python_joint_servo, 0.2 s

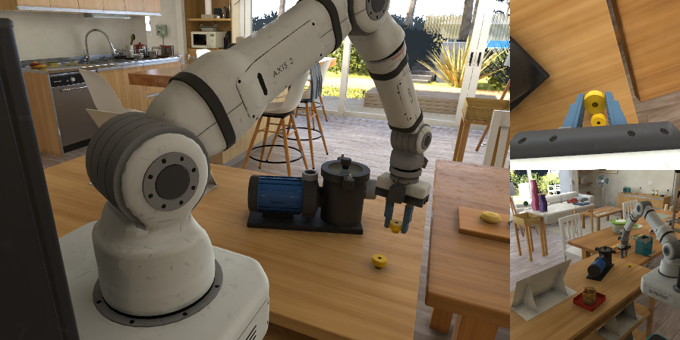R joints 23 56 85 0 39 -10, 627 -239 78, 0 0 -100, -23 -97 0, 31. Torso joints 585. Base. Camera -240 -296 528, 83 43 -36, 46 -89 1
arm.servo_j([0.399, 0.979, 1.486, -0.001, 0.675, -0.168])
arm.gripper.move(0.031)
torso.move(0.585)
base.move(0.000, 0.000, 0.000)

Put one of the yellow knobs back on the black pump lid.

arm.servo_j([0.388, 0.890, 1.497, -0.002, 0.756, -0.611])
arm.gripper.move(0.000)
